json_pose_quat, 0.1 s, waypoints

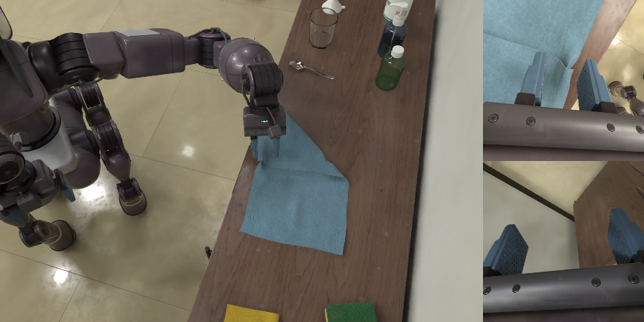R 587 75 956, 0 0 -100, 0 100 0, 94. L 648 556 869, 43 -21 -88, -45 -89 -1, 38. Camera 1108 295 1691, -48 20 -85, 47 88 -5
{"right": {"position": [0.587, 0.075, 0.956], "rotation": [0.001, 0.001, 1.000, 0.001], "gripper": 0.094}, "left": {"position": [0.648, 0.556, 0.869], "rotation": [0.054, 0.942, -0.225, 0.243], "gripper": 0.038}}

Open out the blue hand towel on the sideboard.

{"left": {"position": [0.650, 0.548, 0.852], "rotation": [0.062, 0.933, -0.282, 0.214], "gripper": 0.035}}
